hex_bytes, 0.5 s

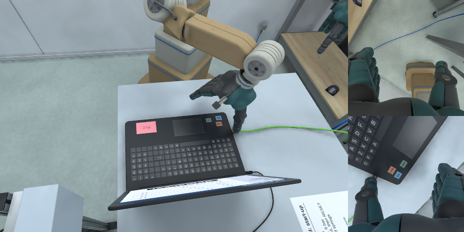R 196 578 404, -14 98 15, -66 -21 72, 156, tips 0 -96 181, 43 93 184, 14 93 184, -14 93 184, -43 93 184. L 785 580 835, 0 100 0, -60 0 -80, 156, tips 0 97 180, 43 -93 183, 14 -93 183, -14 -93 183, -43 -93 183. Camera 648, 5 85 53, 100 -6 0

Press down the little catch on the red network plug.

8127F285F800800800000800800800800800800800800800800800800800800800800800800800800800000800800800800800800800800800800800800800800800
